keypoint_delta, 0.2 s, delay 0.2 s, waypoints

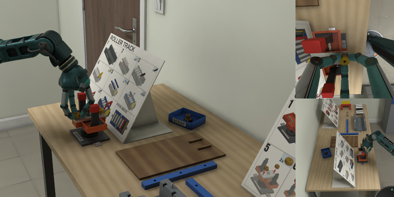R -227 551 1202, 0 100 0, -100 0 7, 23, tips 0 -20 152, 17 10 153, -17 10 152. Base. Camera 646, 0 38 92, 100 -1 0

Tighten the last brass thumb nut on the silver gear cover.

R500500501497500531500499467t500497500i503502500m498501500 B500500500
